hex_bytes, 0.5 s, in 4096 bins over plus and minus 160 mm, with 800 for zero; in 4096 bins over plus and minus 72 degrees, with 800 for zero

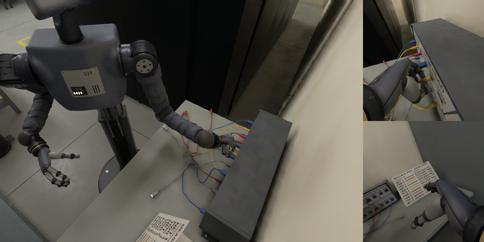R -413 737 355, 89 46 -3, 7 -20 -98, 96, tips 15 -12 123, 21 106 124, 4 106 125, -13 107 122, -28 104 102. L 263 811 475, 43 87 -26, -53 1 -85, 0, tips 17 -36 106, 19 -57 108, 7 -44 67, -10 -40 60, -21 -40 54. Base. Camera 979, 2 77 64, 100 -3 0

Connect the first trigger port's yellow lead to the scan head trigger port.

8008008008008008000008008008008008008008008008008008008008008008008458138237FD7FC802FE88008008008008008008017FF7D78017F57EF7FA7F17E4800800800
